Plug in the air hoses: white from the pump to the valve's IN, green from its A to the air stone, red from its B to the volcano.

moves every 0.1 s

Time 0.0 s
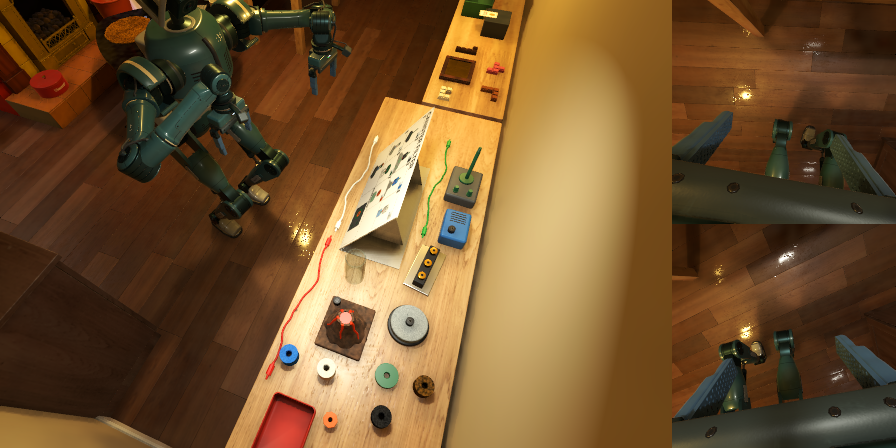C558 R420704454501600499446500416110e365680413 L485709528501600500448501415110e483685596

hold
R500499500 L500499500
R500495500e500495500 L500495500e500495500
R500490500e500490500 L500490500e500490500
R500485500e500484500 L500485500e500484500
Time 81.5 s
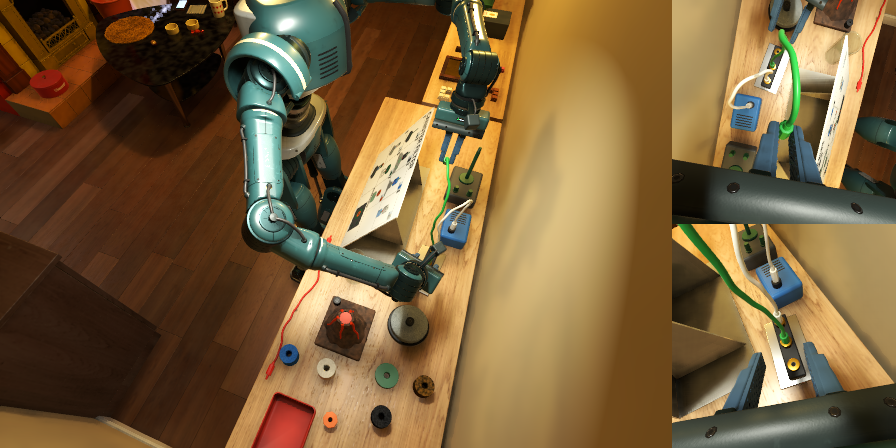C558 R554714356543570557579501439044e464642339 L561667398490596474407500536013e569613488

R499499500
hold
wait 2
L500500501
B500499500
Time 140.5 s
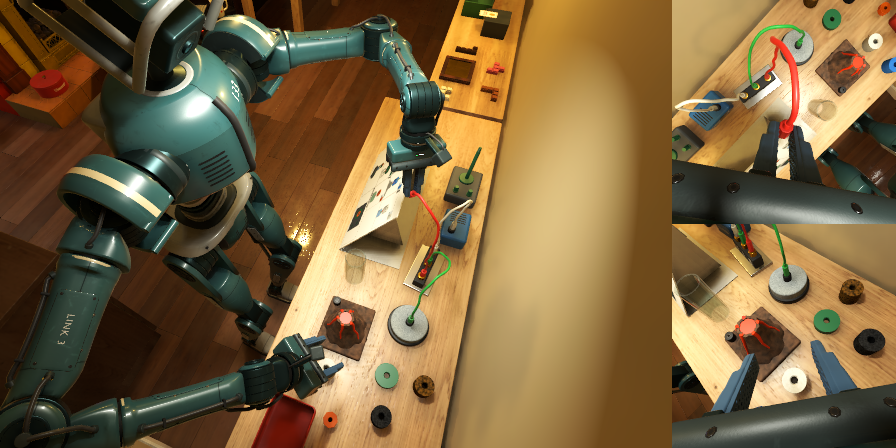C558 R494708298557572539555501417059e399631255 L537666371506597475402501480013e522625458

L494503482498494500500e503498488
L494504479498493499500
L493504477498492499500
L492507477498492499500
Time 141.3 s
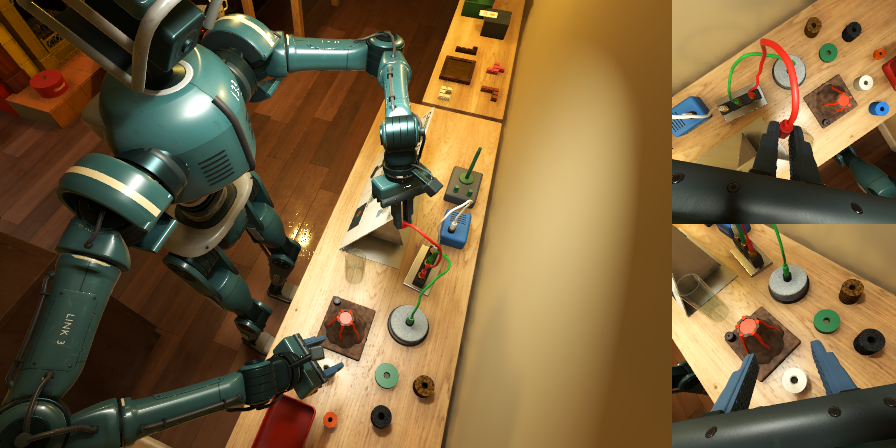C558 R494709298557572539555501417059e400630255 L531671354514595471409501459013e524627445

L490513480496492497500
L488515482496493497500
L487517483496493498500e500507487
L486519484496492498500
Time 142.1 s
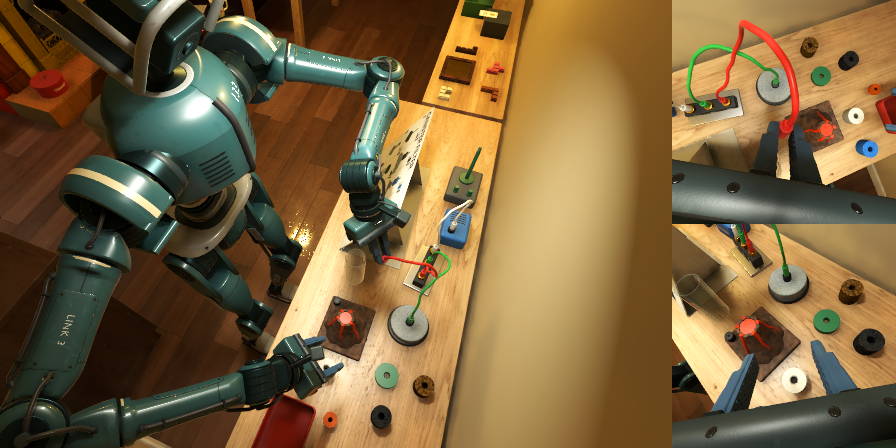C558 R494708298557572539555501417059e399631255 L521685340528590466420502440013e523636433

L488519492496493497500
L488519494496494497500
L487519495496495496500
L486520496496495496500
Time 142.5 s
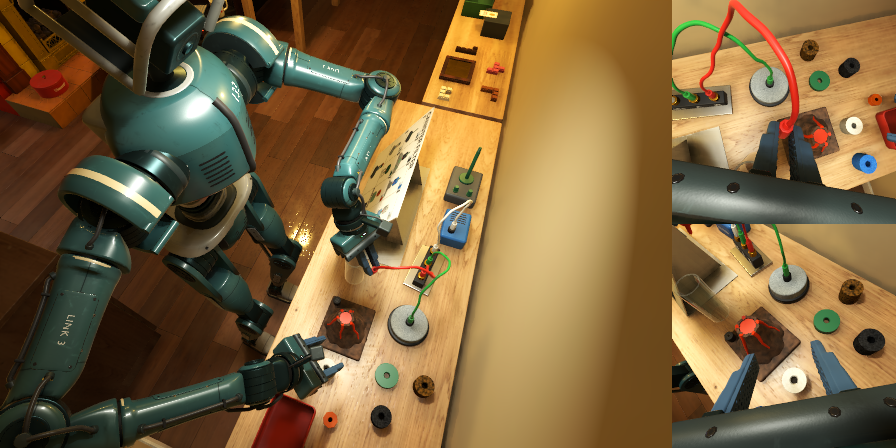C558 R494708298557572539555501417059e399631255 L516694337536586463426502433013e522643429

L485520497496495496500
L485521498496495496500
L485521498496495496500e492516491
L484521498496495496500
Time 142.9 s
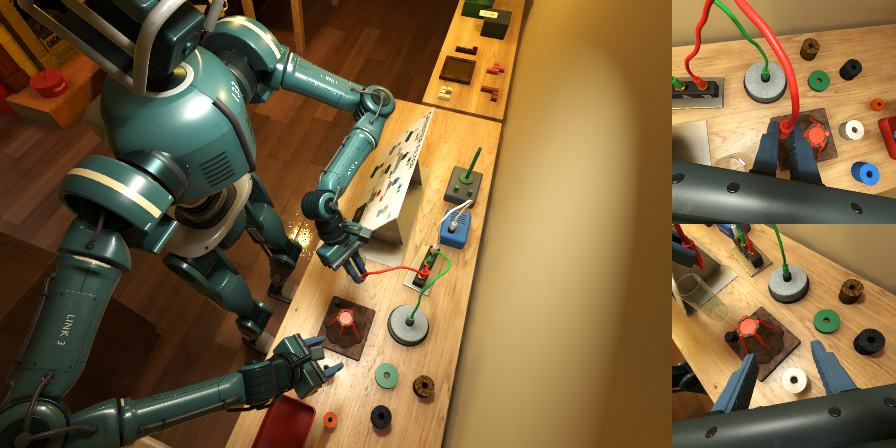C558 R494708298557572539555501417059e399631255 L511701336542582461431502428013e519650426

L485521500496495496500
L485521501496495496500
L486521501496495496500
L487521502497496496500e490516493
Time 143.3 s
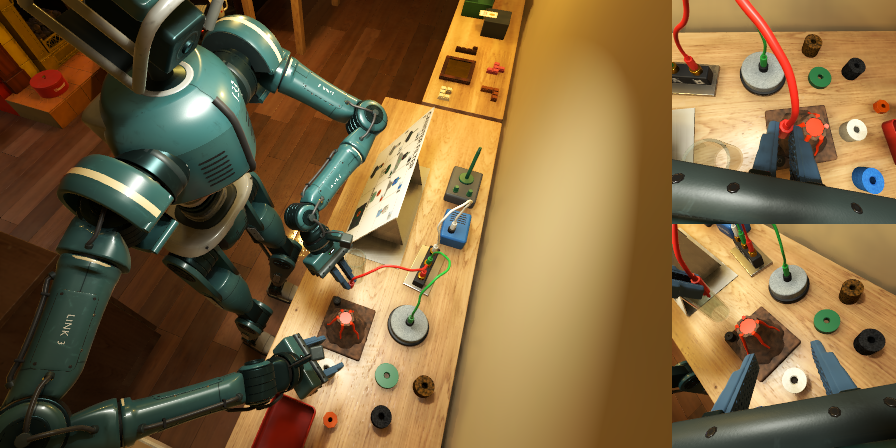C558 R494709298557572539555501417059e399631255 L504710336550577460437501423013e514658423

L487522503497497496500
L487522503498497497500
L486523503498498497500
L489522503498498497500
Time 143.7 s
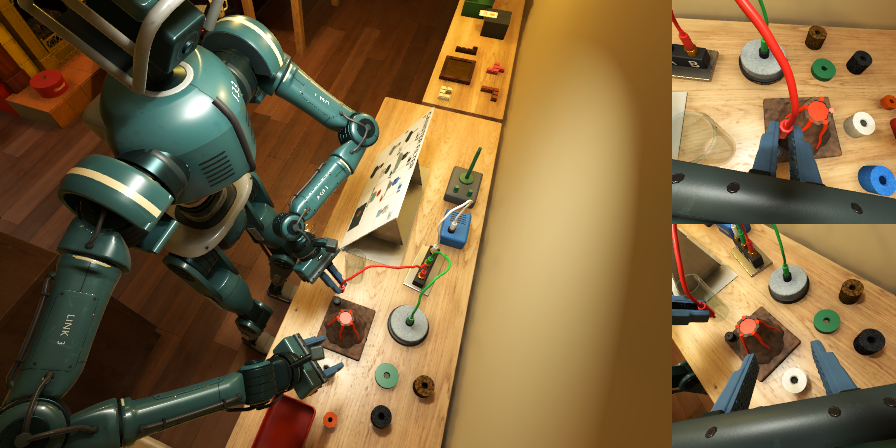C558 R494708298557572539555501417059e399631255 L499719337556573460441501420013e509665421

L492522503498498497500e490512497
L495521503
L497519502499499499500
L498517501
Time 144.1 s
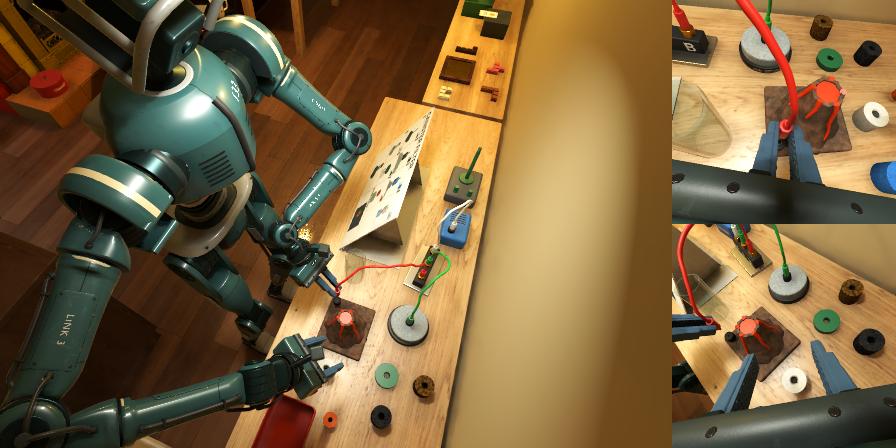C558 R494708298557572539555501417059e399631255 L496729338559570460443501418013e506670421

L499514500
L499511500
L500509500
L500506500
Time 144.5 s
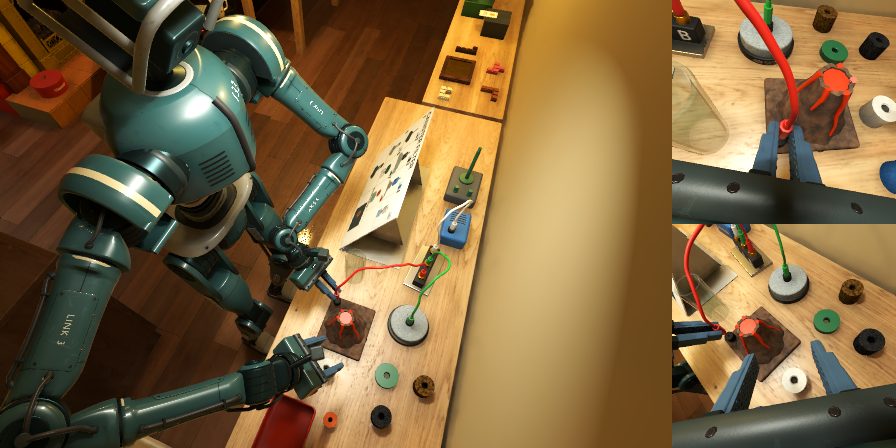C558 R494708298557572539555501417059e399631255 L495734338560569460443501418013e504672421

L500504500
hold
hold
hold
L500501500
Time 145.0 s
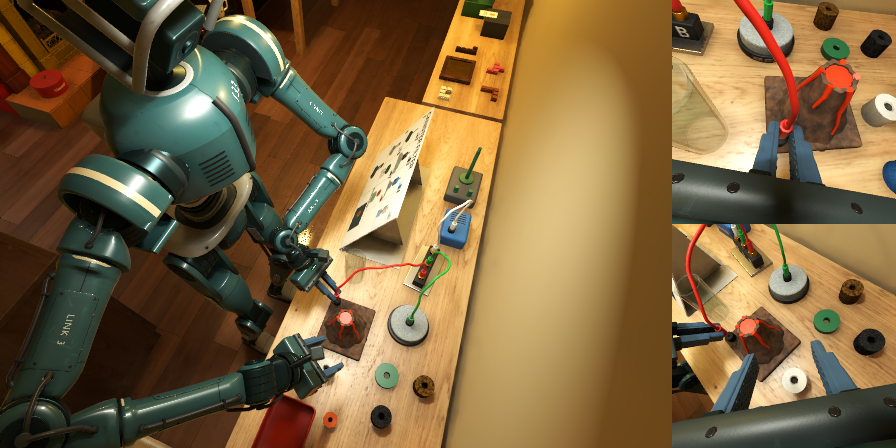C558 R494708298557572539555501417059e399631255 L495735338560569460443501418013e503673421

L500502500e502498498
L500503499
L500502499
hold
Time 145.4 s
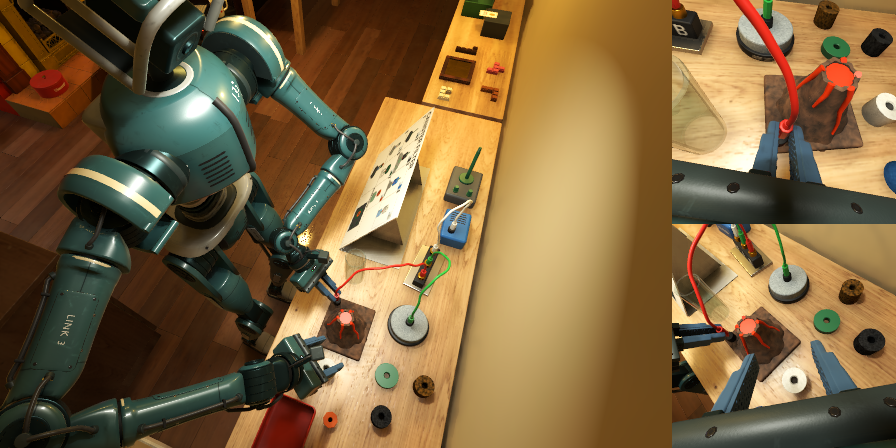C558 R494708298557572539555501417059e399631255 L495736338560569460443501418013e503673420

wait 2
L501501501
hold
L501501500
L501502500
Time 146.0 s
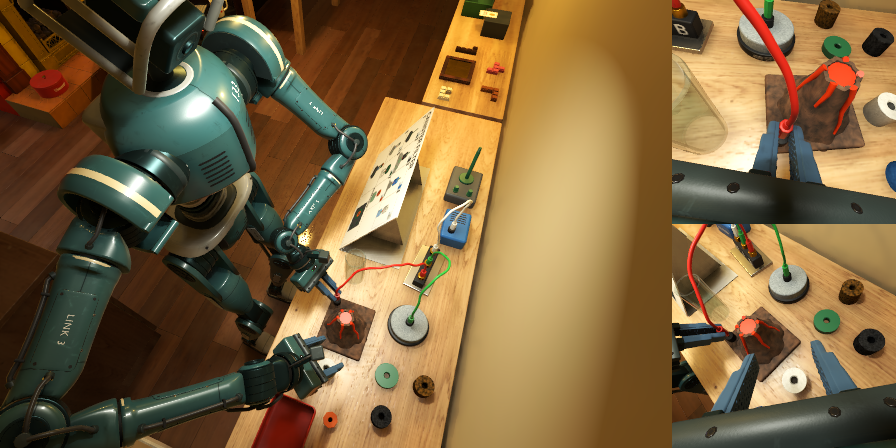C558 R494708298557572539555501417059e399631255 L496736339560569460443501418013e503673420

L500503500
L501504501
L501505500
L500505500
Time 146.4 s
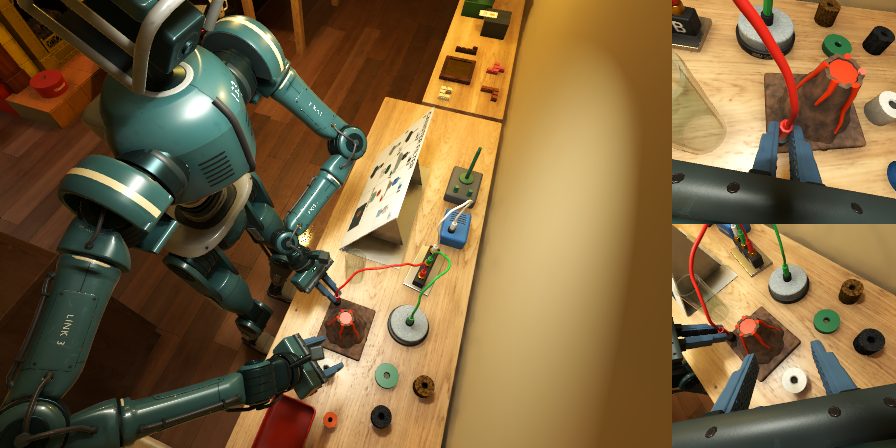C558 R493708298557572539555501417059e399631255 L496738338559569459443501418013e503673420

L500504501
L501505501
L501505501
L501505501
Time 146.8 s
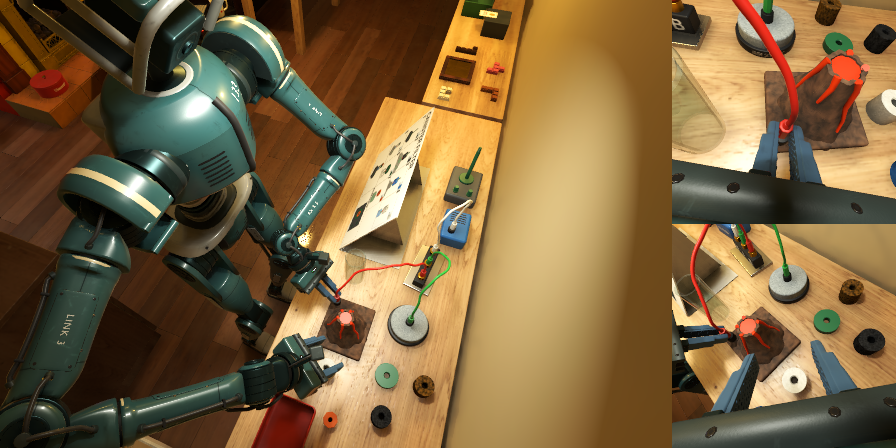C558 R493708298557572539555501417059e399631255 L496739338560569459443501418013e502674420

L501505501
hold
L501504500
hold
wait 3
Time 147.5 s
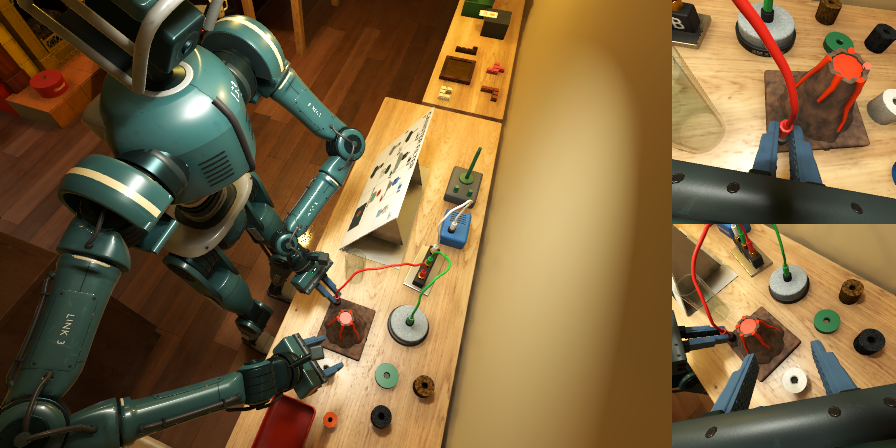C558 R493708298557572539555501417059e399631255 L496739338560569459443501418013e502674420

L501503501
L501502500
L501500500
L501499500
L501498500
hold
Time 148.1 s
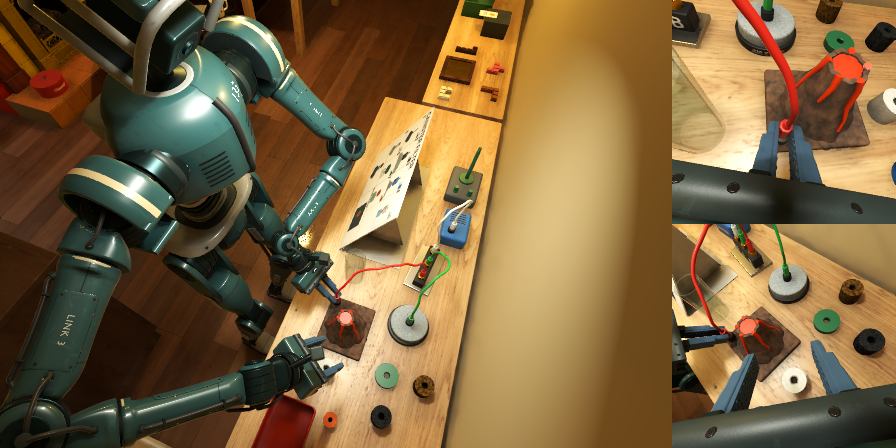C558 R494709298557572539555501417059e399631255 L496739338559570459443501418013e502674421

hold
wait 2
L501499501
L501500501500500499514
L501501501500500499509
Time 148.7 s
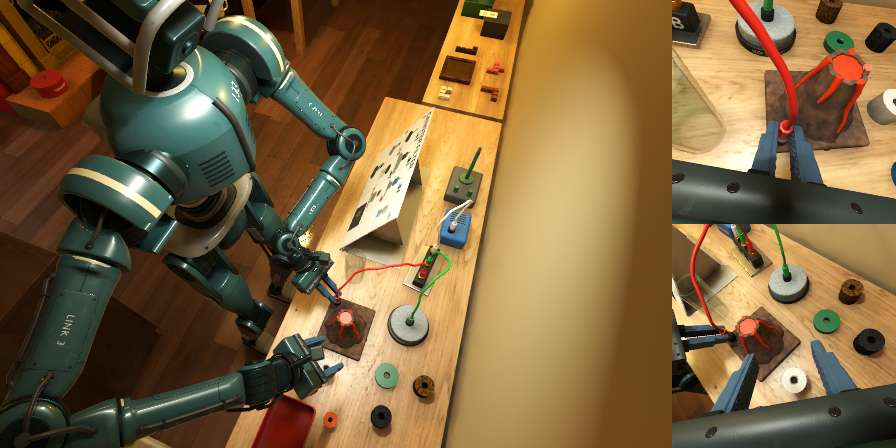C558 R494708298557572539555501417059e399631255 L496739338559569460443501418018e502674421

hold
hold
L499500500500500500506
hold
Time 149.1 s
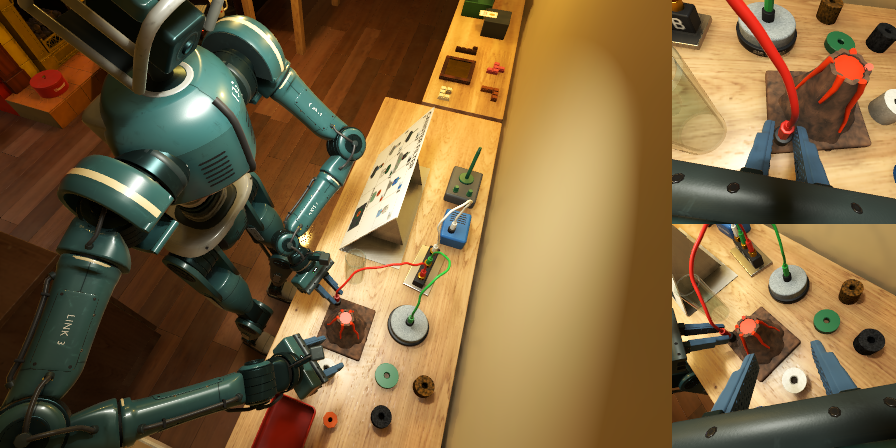C558 R494708298557572539555501417059e399631255 L496739339560569460443502418026e502674421

hold
hold
hold
L498498501
L496496502
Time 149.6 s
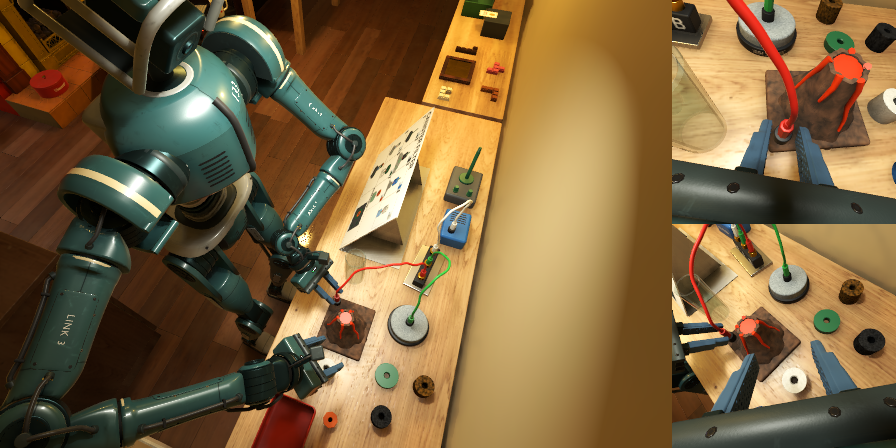C558 R494708298557572539555501417059e399631255 L495739339560569459443501418028e502674421

L494494504500500500505
L491493506
L489490507e503497501
L489488508501500501504
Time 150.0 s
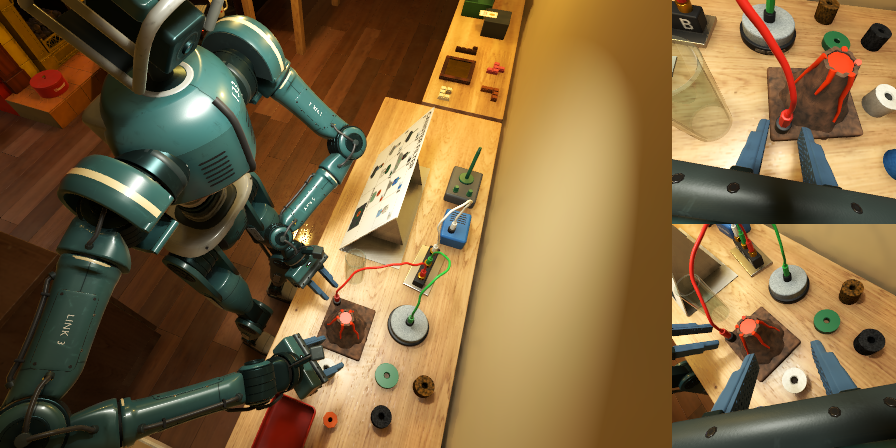C558 R494708298557572539555501417059e399631255 L491735341559569459442501418036e503674422

L490485506502501502500
L491483505502502503505
L493480504502502503500
L494479504503501504504
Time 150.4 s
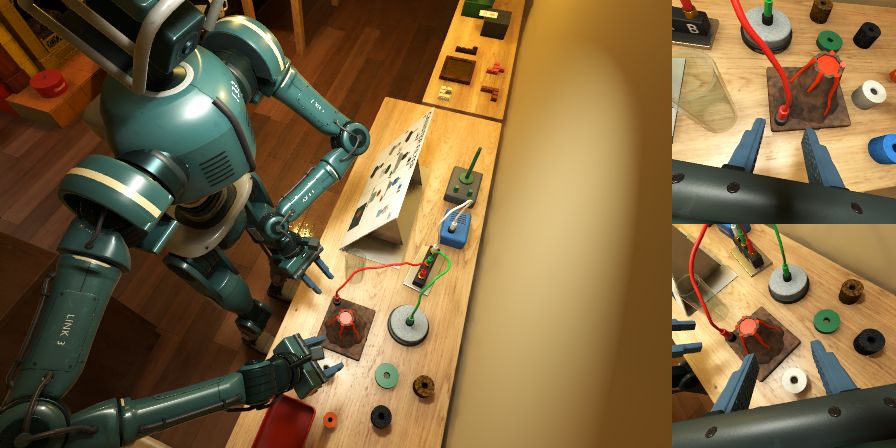C558 R494708298557572539555501417059e399631255 L488728344555573460441501420045e505672423

L495479503503501504500e508490499
L495480503503502504503
L496480504504503504500
L496480505505503505503
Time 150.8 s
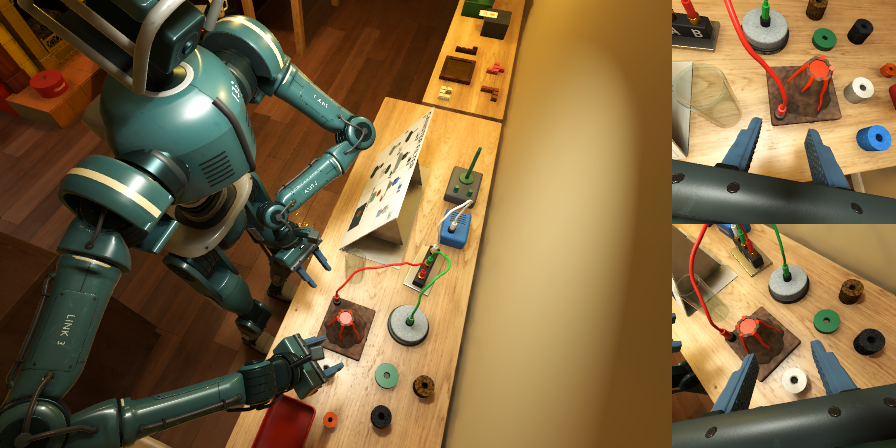C558 R494708298557572539555501417059e399631255 L486719345549579463438502422052e508668423

L498480505505502506500
L498480506505502506503
L498480506505503506500e509487502
L498480507505503506503
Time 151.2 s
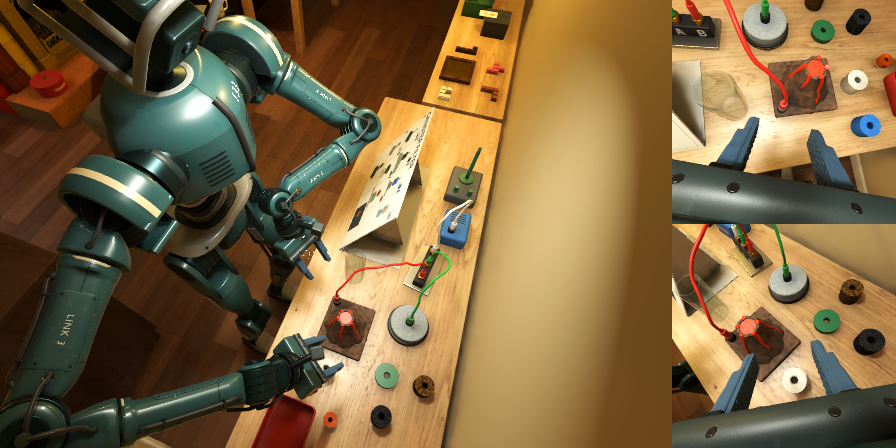C558 R494708298557572539555501417059e399631255 L485712348542584466435502424055e511663424

L499481508505503506500
L499481508505502506500
L500483506504502505500
L500486504503502504500
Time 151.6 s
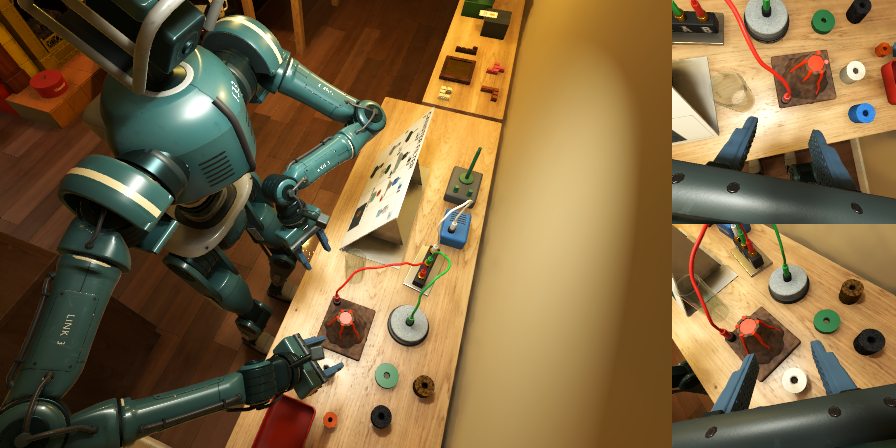C558 R494708298557572539555501417059e399631255 L484703351533590471432501427058e514659425

L500491503502501502500
L500494502502500501505
L500498501501500501500
hold
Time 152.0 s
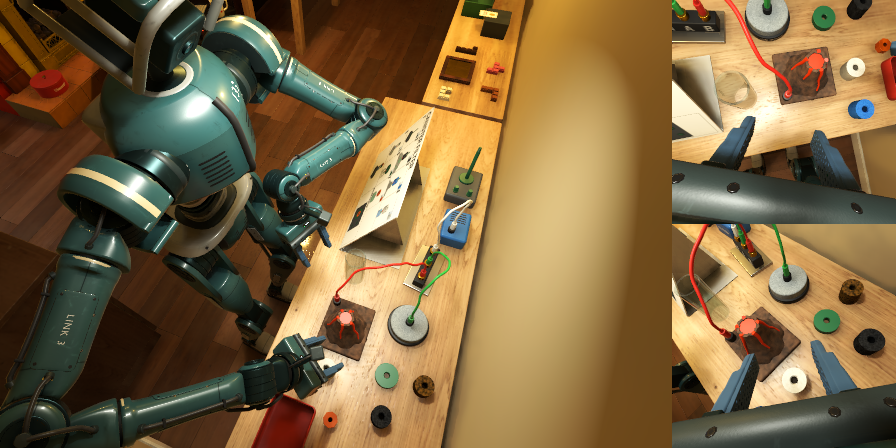C558 R494708298557572539555501417059e399631255 L484701352531591473431501427063e515658426

L501500500500500500497
hold
hold
hold
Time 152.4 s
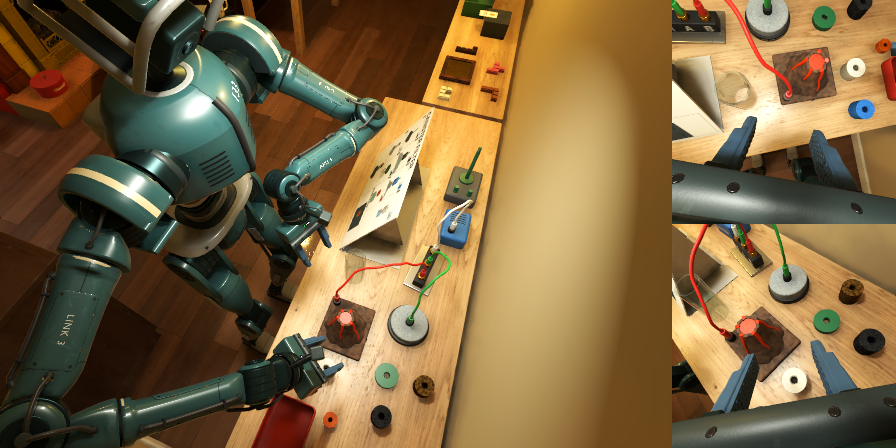C558 R494708298557572539555501417059e399631255 L484701352531591473431502427060e515658426

hold
hold
hold
hold
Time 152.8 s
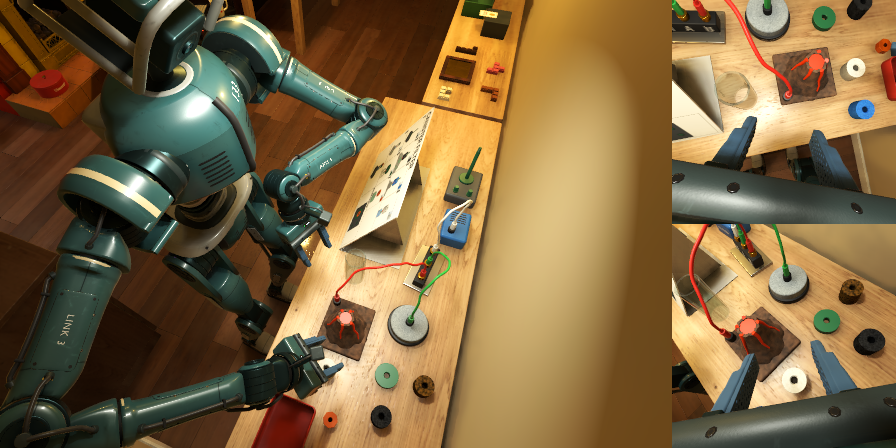C558 R494708298557572539555501417059e399631255 L484701352531591473431502427060e515658426

hold
hold
hold
hold
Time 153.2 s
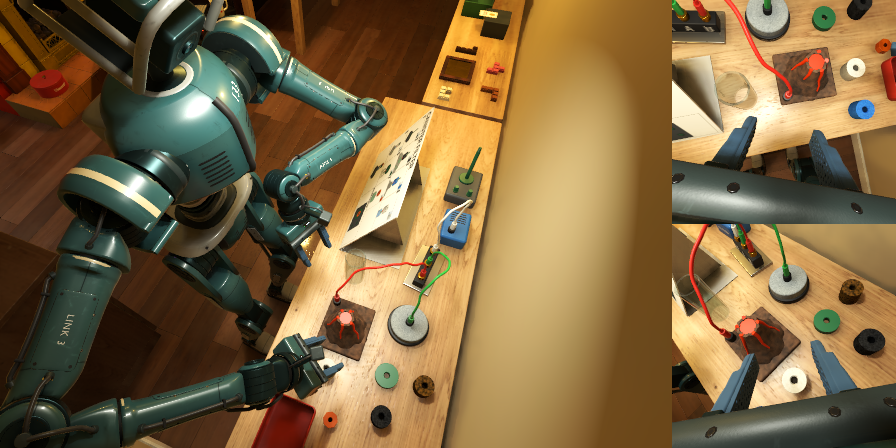C558 R494708298557572539555501417059e399631255 L484701352531591473431502427060e515658426

done
